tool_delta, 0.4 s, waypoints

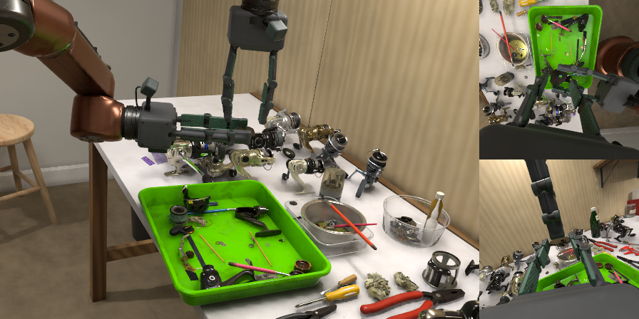R 39 368 916, 100 0 9, 9 0 -100, 49. L 50 325 913, 0 100 0, -100 0 -9, 52. Camera 591, 5 42 90, 99 -12 0

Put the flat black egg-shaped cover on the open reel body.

R500499500500500500494 L501500524499500501500
